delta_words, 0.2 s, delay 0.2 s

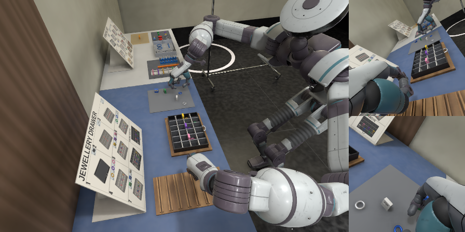R -6 703 1012, 0 100 0, -97 0 -24, 17, tips 24 32 133, 26 84 135, 9 54 93. L 47 650 376, -10 98 17, 51 20 -84, 0, tips 45 -96 117, 40 -136 150, 7 -50 80. Base. Camera 742, -4 68 73, 100 5 0

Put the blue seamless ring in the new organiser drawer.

R left 1 down 8 away 1 tipaway 0 close 1t500500500i500499500m500500500 L left 1 down 1 near 1 tipaway 0t500500500i499501500m500500501 B500500500
